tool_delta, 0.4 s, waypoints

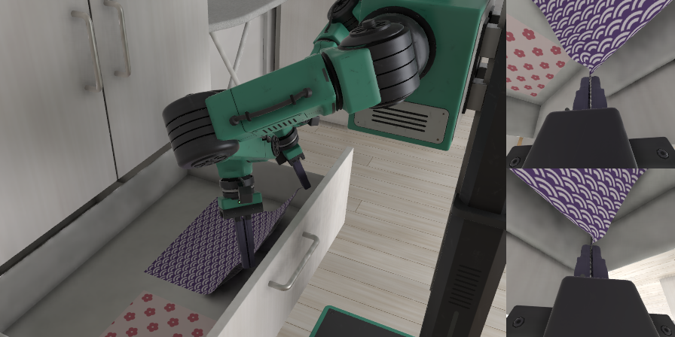R 132 707 1058, 38 91 13, -32 0 95, 2. L -7 706 772, 14 91 -40, 95 0 32, 2. Camera 1369, 0 53 85, 100 0 0

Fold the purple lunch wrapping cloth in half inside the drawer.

R460494413501494501502 L457500414501494501501
